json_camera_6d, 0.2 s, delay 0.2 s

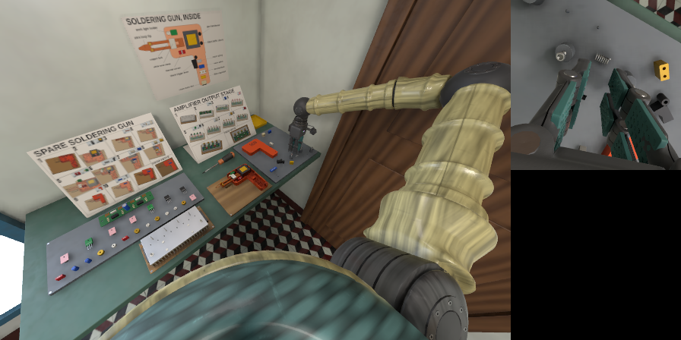R 215 -122 930, 0 69 73, -64 56 -53, 24. Base. Head -27 47. Camera 1455, 0 -68 -73
{"arm": {"position": [0.215, -0.122, 0.930], "rotation": [0.768, 0.466, -0.440, -0.641, 0.559, -0.526], "gripper": 0.024}, "base": [0.000, 0.000, 0.000], "head": [-0.463, 0.819]}

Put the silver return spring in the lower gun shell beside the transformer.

{"arm": {"position": [0.222, -0.105, 0.942], "rotation": [0.672, 0.543, -0.505, -0.741, 0.492, -0.457], "gripper": 0.024}, "base": [0.000, 0.000, 0.000], "head": [-0.460, 0.818]}
